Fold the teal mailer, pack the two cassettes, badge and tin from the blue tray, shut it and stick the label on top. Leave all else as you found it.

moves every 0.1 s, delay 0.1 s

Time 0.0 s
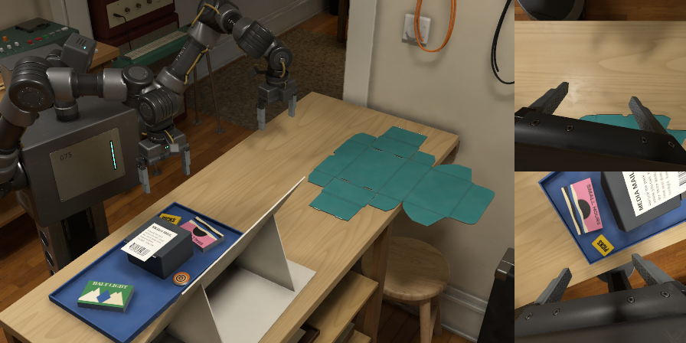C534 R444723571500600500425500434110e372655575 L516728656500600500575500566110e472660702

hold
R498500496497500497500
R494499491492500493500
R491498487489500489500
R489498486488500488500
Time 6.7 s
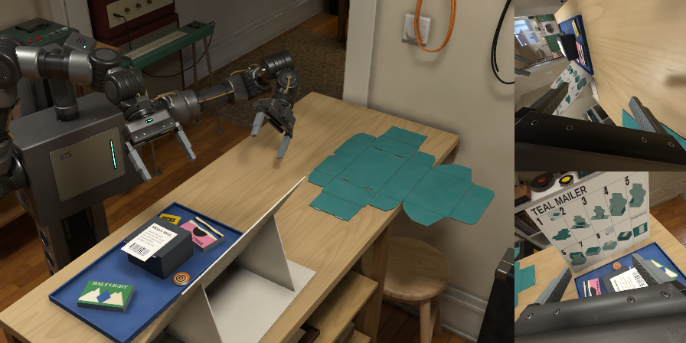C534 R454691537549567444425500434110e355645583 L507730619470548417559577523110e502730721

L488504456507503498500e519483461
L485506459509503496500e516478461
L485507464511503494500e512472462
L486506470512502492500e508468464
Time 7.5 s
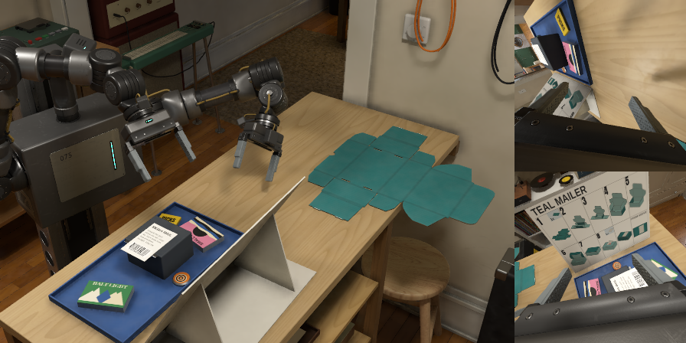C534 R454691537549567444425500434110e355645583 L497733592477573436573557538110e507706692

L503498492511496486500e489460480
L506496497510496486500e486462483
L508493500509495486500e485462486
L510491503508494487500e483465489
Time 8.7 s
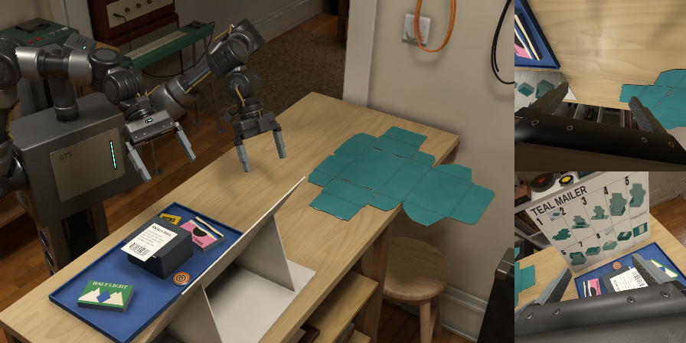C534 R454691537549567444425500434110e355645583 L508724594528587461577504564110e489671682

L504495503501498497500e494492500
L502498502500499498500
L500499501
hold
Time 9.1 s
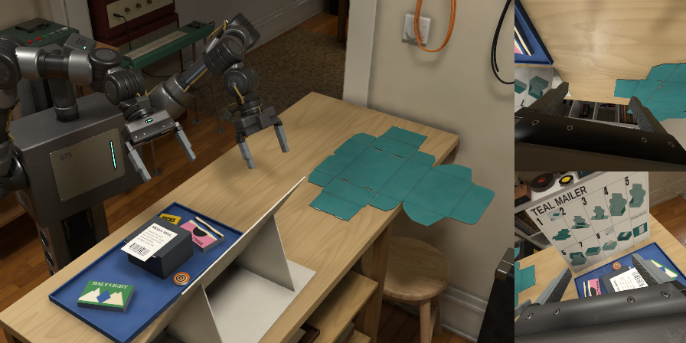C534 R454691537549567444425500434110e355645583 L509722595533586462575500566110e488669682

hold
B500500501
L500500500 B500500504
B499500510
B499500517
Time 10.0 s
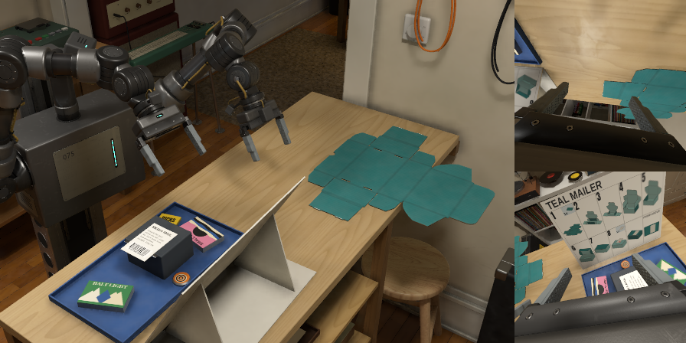C534 R463691546554567449431500428110e361645583 L513722609536586465569500572110e483669696

B497500545
R499499501 B497500550
L500500501 B496500556
B495500561
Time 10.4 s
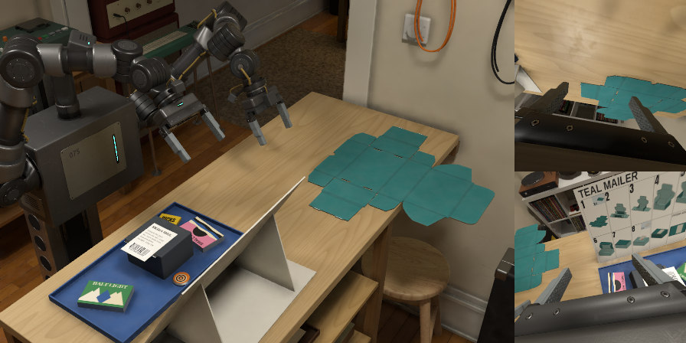C534 R475691563561567457442500419110e369645586 L515722632541586471558500581110e473669715

B495500565
R500499501 B495500568
B495500571
R500500500 B495500575
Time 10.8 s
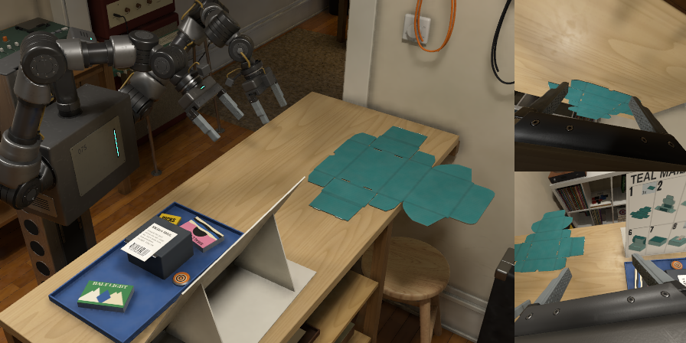C534 R488691590568567470460500409110e380645591 L513722666546586479540500591110e454669739

B495500578
B495500580
B494500581
B494500583
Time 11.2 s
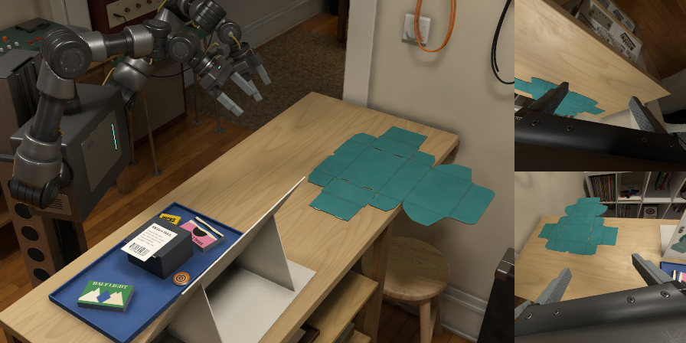C534 R496691624573567487483500402110e391645600 L502722705549586491518500598110e427669761

L499499500 B494500584
B494499585
B494499584
B494499585
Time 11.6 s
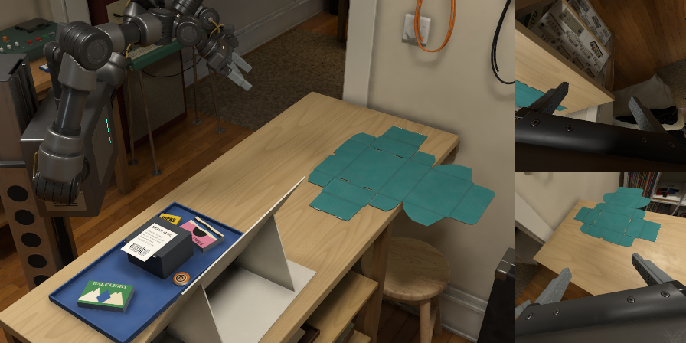C534 R495691662574567506508500400110e400645612 L481722741550586504492500600110e394669777

R499500500 B494499584
B494500581
B494500580
B495500577
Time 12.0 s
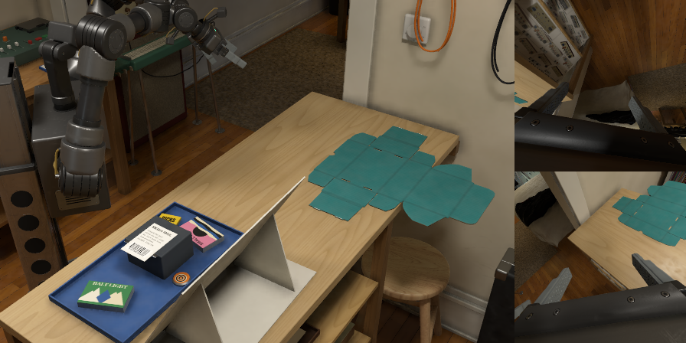C534 R484691698570567524533500406110e405645625 L451722771548586516467500594110e358669784

B495500576
B495500573
B495500568
B495500564
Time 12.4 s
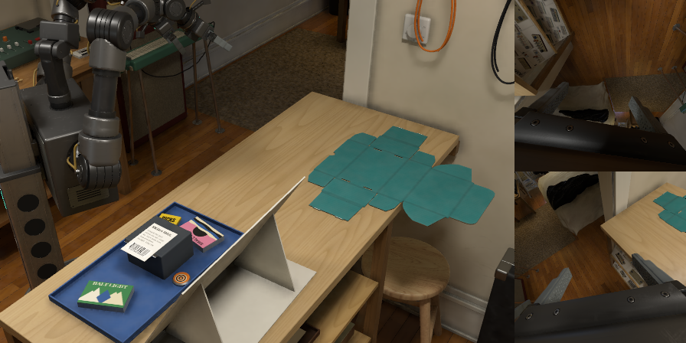C534 R468691727563567540553500416110e407645638 L419722790543586527447500585110e326669782

L501500499 B495500561
R501499499 B496500556
B497500551
R501500499 B497500545
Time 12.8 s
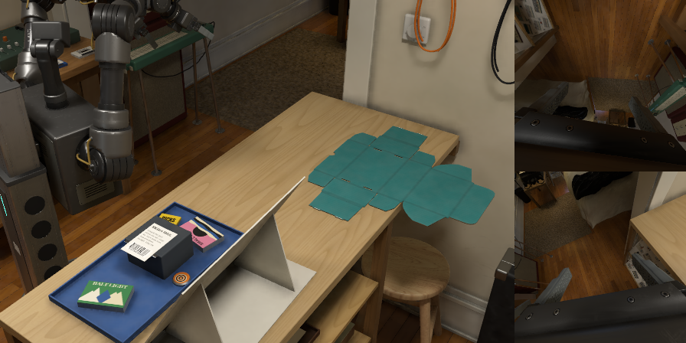C534 R450691746555567551568500427110e407645647 L390722800537586534432500573110e301669775

B497500540
L501499499 B497500534
B498500529
B498500523
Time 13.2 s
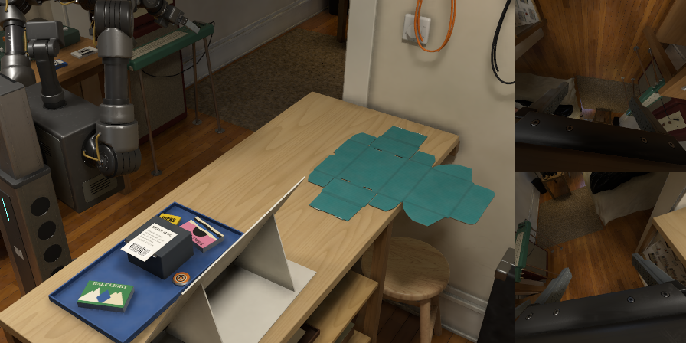C534 R437691757548567557576500435110e405645653 L371722804533586538424500565110e287669769

R502500500 B499500518
R502500499 L502500500 B499500511
hold
B505500501
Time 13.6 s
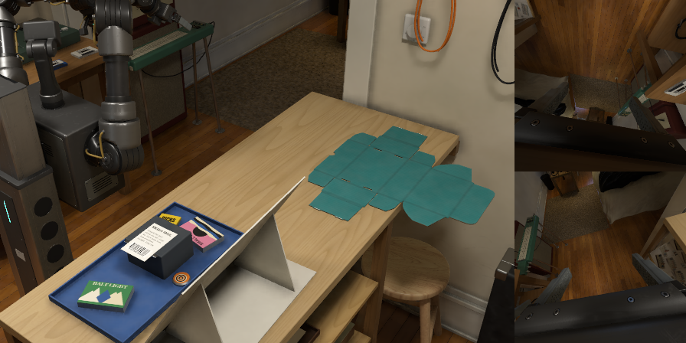C534 R431691761546567559579500439110e405645655 L364722805531586540421500561110e283669767

B515500500
B526500499
B538500498
B547500498
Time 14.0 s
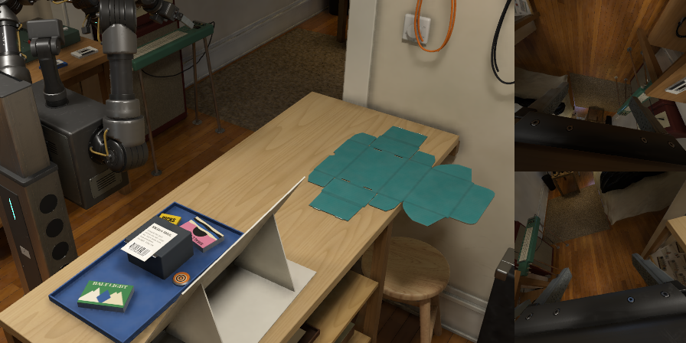C534 R436690767545567559579500439110e412645664 L368722811531586540421500561110e289669775

B555500498
B560499499
B563500500
B564500501
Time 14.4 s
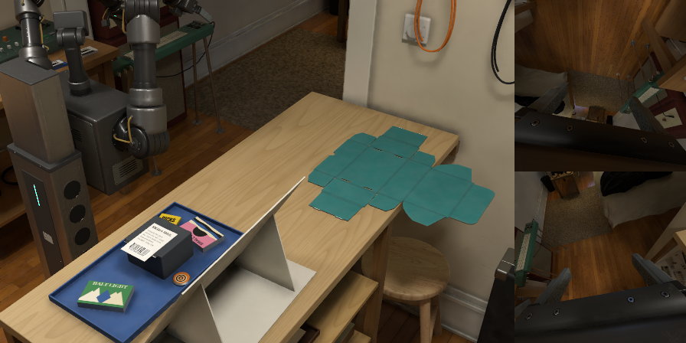C534 R452691787546567559579500439110e427645684 L384722830531586540421500561110e305669795

B563500500
B557500500
B550500501
B541500500
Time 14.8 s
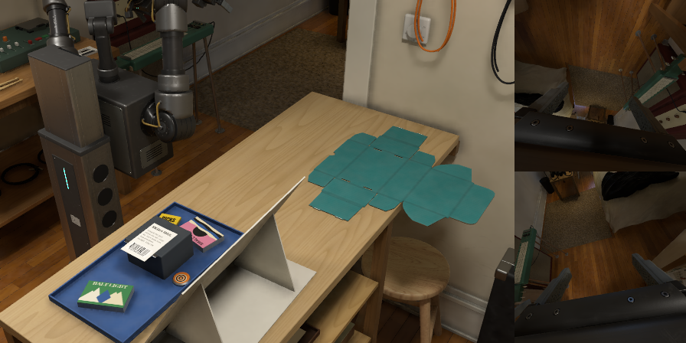C534 R468691809545567559579500439110e443645704 L400723852531587540421500561110e320669815

L498498497500500500500 B532500500
B520500500
B508500500
B502500497
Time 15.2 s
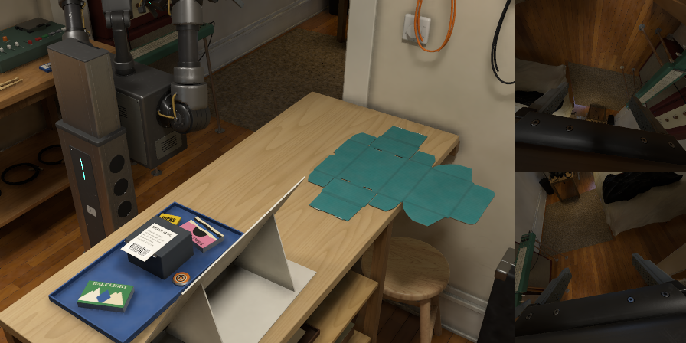C534 R476691818545567559579500439110e449645712 L408723861531587539421500561110e326669823

B500500491
B500500484
B501500476
L502500500 B502500469
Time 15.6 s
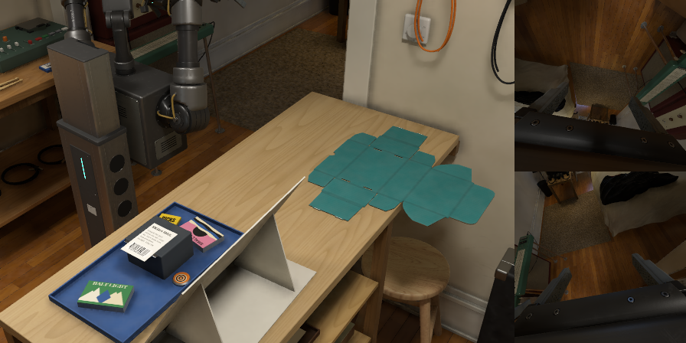C534 R479691814548567557577500436110e449645709 L413722860532587538423500564110e332669826

R501500499 B503500463
B503500457
R501500499 L501500500 B503499451
B504499446
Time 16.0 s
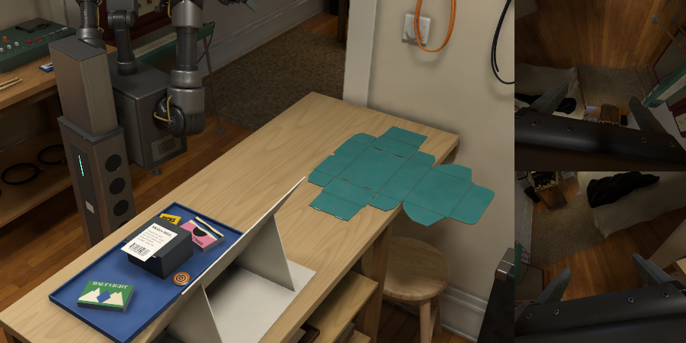C534 R493691803554567551569500427110e450645701 L433722856537587534431500573110e350669833

L501500499 B504499441
R501500499 B504499436
B505499432
B505499429
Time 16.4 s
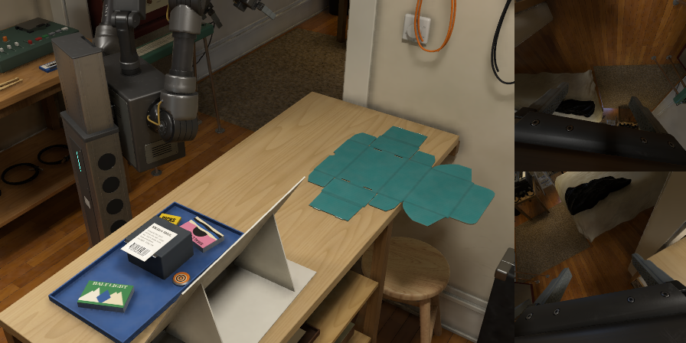C534 R511691782563567540554500416110e451645690 L462722846542587527446500584110e377669839

L501500500 B505499424
B506499422
B506499421
B505499419
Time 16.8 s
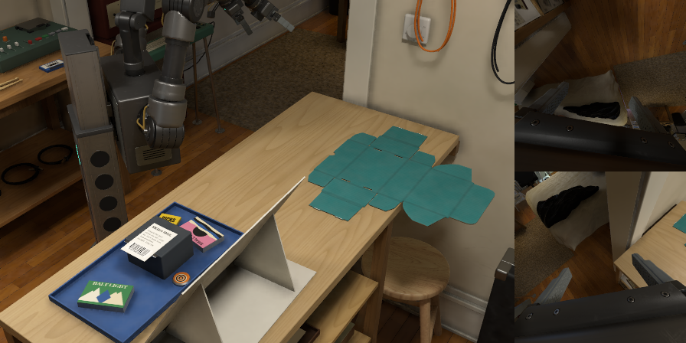C534 R528691753570567524533500406110e448645677 L496722826547587516467500594110e412669839

B505499416
B506499416
L500499499 B506499416
R501500499 B505499420
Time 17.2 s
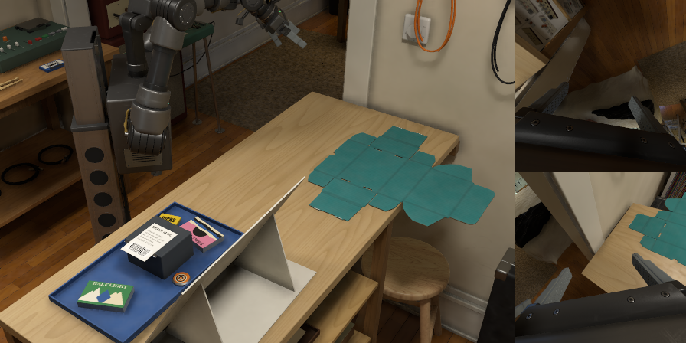C534 R538691716574567506508500400110e441645664 L526722796550587504493500600110e448669829

B505499421
B505499420
B505499424
B505499427
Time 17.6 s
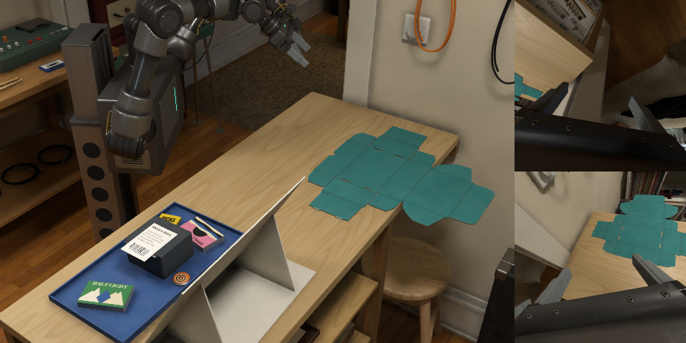C534 R539691680573567488483500401110e432645653 L546722761549587491517500599110e478669812

B505499430
B504499435
B504499439
R499500501 L499500501 B503499445
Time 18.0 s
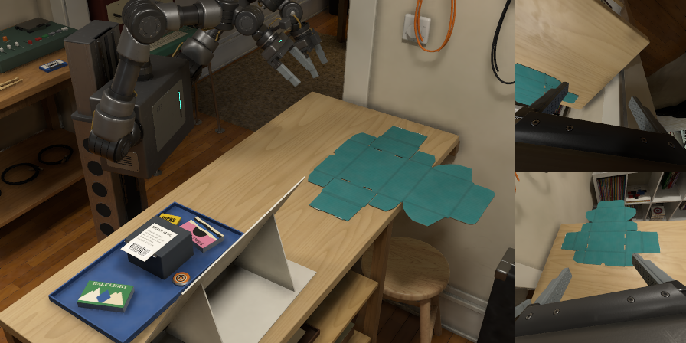C534 R533691650569567473463500407110e423645646 L556722727546587481537500593110e500669793

B503499450
B503499455
B502499461
B502499468
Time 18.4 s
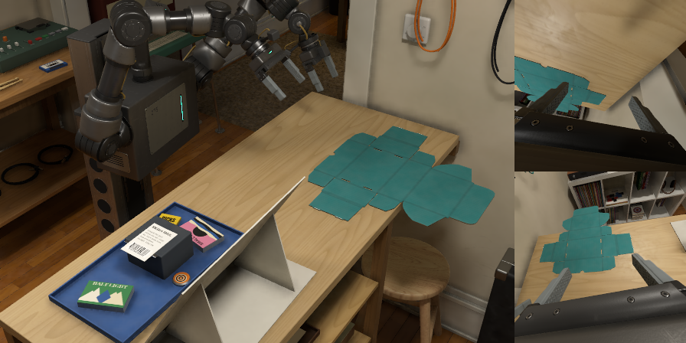C534 R525691631564567463450500414110e415645643 L559722703543587475550500586110e512669777

R500499501 L499499501 B502499475
B501499482
B500499488
R500500501 L500500502 B500499494
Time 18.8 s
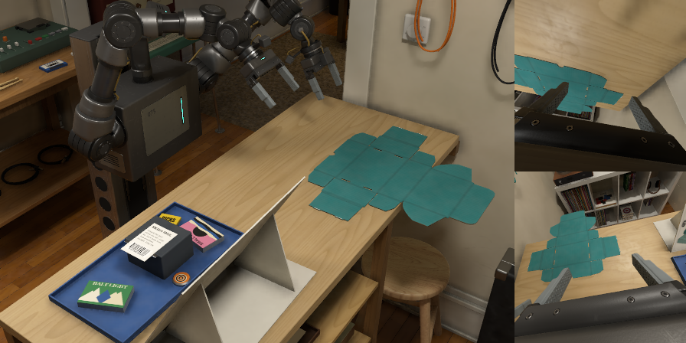C534 R520691622561567458444500417110e412645642 L559722692541587472556500583110e517669770

hold
hold
hold
hold
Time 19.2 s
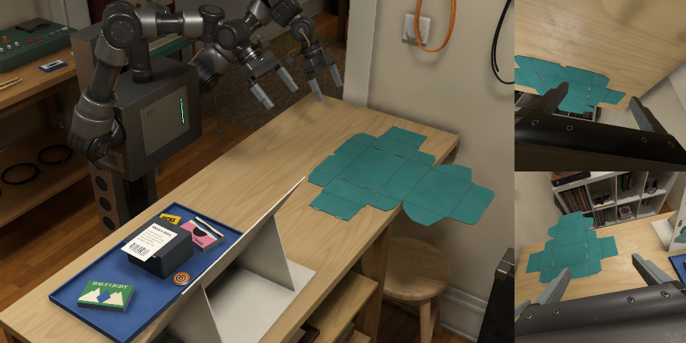C534 R519691621561567458443500418110e412645642 L559722691541587471557500582110e517669770

R494506503501500501492 L511505491500500499500 B500500500
R489513507501500502483e497499491 L522511482499500499500
R487516509501500502500e498499487 L528514476499500498500
R488517509501500502492 L527513476499501498500
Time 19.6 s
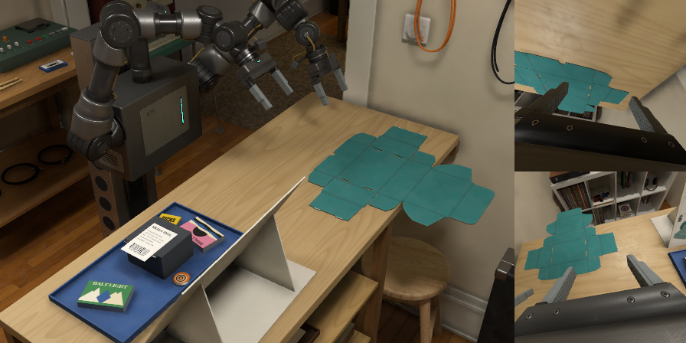C534 R516695623560568459443500418093e411645639 L566726685542586471557500582110e521671764

R486516509501500502500e498499491 L527512477499501498500
R485516510502501502491e499500489 L527512478498500498500
R486517509502501502500 L527512477498500498500
R487518508502500503492 L527512476499500497500
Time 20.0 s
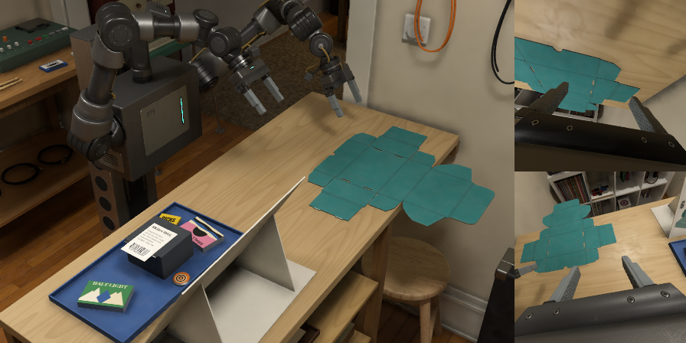C534 R511701627558571460443501418076e410645635 L576731676544584469557501582110e525674755

R487517509 L526513476499501497500
R487516509501500502491e501501494 L526513476e508510475
R487516510501500502500 L527513477498500498500
R487517510502501503492 L528512477498500497500
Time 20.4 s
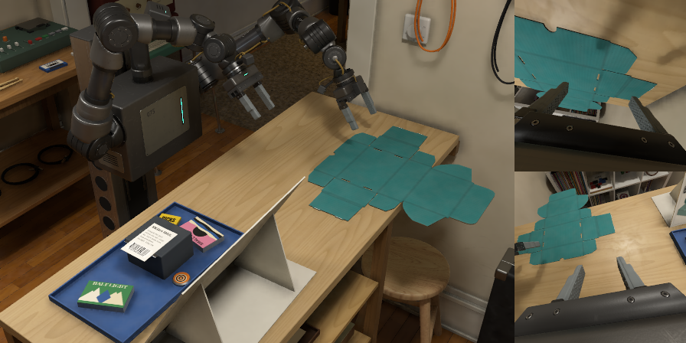C534 R506708631556573461443500418059e410645634 L587736666546583468558500582110e528679744

R487517510 L527513477
R487516511501500503491e503501496 L526513478499501498500
R487516510501500503500 L521515482
R487517509502500502492 L517516487
